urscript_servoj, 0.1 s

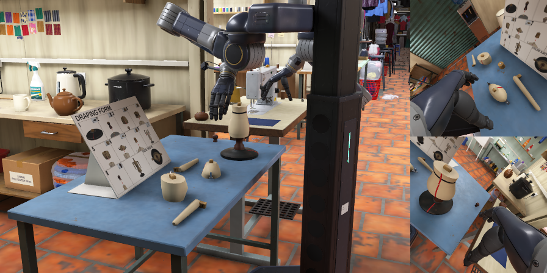R joints 106 48 -70 124 78 -93 -24, 330 -331 221, 0 1 -100, 86 50 0, 96, tips 15 -12 123, 21 106 124, 4 106 125, -13 106 122, -28 105 102. L joints 3 109 -113 103 -59 99 25, 300 89 215, 1 2 -100, 42 -91 -1, 96, tips 15 12 123, 21 -106 124, 4 -106 125, -13 -107 122, -27 -103 103. Torso joints 549. Base. Camera -770 1260 520, 68 -70 -24, -72 -70 -1
servoj([1.8565, 0.8450, -1.2138, 2.1557, 1.3600, -1.6168, -0.4269]) # right
rq_move(0) # right
set_thumb([0.015, -0.012, 0.123]) # right
set_index([0.021, 0.106, 0.124]) # right
set_middle([0.004, 0.106, 0.125]) # right
set_ring([-0.013, 0.106, 0.122]) # right
set_little([-0.028, 0.105, 0.102]) # right
servoj([0.0577, 1.9054, -1.9700, 1.7952, -1.0332, 1.7275, 0.4317]) # left
rq_move(0) # left
set_thumb([0.015, 0.012, 0.123]) # left
set_index([0.021, -0.106, 0.124]) # left
set_middle([0.004, -0.106, 0.125]) # left
set_ring([-0.013, -0.107, 0.122]) # left
set_little([-0.027, -0.103, 0.103]) # left
set_torso([0.549])
set_base([0.000, 0.000, 0.0000])

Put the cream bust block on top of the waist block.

servoj([1.8563, 0.8461, -1.2124, 2.1562, 1.3609, -1.6175, -0.4260]) # right
set_thumb([0.015, -0.012, 0.124]) # right
set_index([0.021, 0.106, 0.125]) # right
set_ring([-0.013, 0.107, 0.122]) # right
servoj([0.2337, 1.8926, -1.9859, 1.8553, -0.9836, 1.6540, 0.5567]) # left
set_index([0.021, -0.105, 0.124]) # left
set_middle([0.004, -0.107, 0.125]) # left
set_little([-0.028, -0.104, 0.102]) # left
